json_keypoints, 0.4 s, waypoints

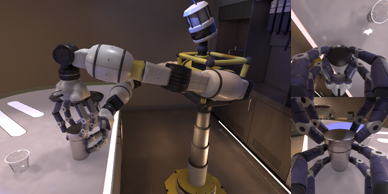R 948 375 71, 62 74 -26, 77 -64 0, 77, tips 29 -51 234, 29 52 234, -29 49 234, -29 -49 234. L 954 380 160, 0 0 -100, 77 -64 0, 74, tips 30 49 234, 29 -51 234, -29 -52 234, -29 50 234. Camera 872 1214 595, -27 -90 -34, -96 29 0
{"right": {"points": [873.6, 285.9, 102.6, 910.8, 406.0, 71.6, 985.4, 343.3, 71.3], "thumb": [29.5, -50.9, 234.1], "index": [29.5, 52.1, 233.9], "middle": [-29.5, 49.2, 233.6], "ring": [-29.5, -49.5, 233.8]}, "left": {"points": [953.1, 379.6, 280.2, 989.6, 349.4, 160.3, 917.5, 409.7, 160.0], "thumb": [30.2, 49.0, 234.0], "index": [29.5, -50.6, 233.6], "middle": [-29.5, -51.9, 233.7], "ring": [-29.5, 50.1, 233.7]}}

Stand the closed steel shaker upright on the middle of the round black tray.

{"right": {"points": [874.3, 285.6, 102.5, 917.1, 400.9, 71.4, 980.6, 347.8, 71.7], "thumb": [29.5, -25.5, 227.6], "index": [29.5, 15.2, 224.8], "middle": [-29.5, 12.6, 223.4], "ring": [-29.5, -12.9, 223.4]}, "left": {"points": [953.4, 379.8, 268.2, 984.0, 354.2, 148.3, 923.2, 404.8, 148.1], "thumb": [28.6, 24.9, 227.0], "index": [32.5, -14.7, 223.8], "middle": [-26.5, -15.0, 223.9], "ring": [-26.5, 15.0, 224.7]}}
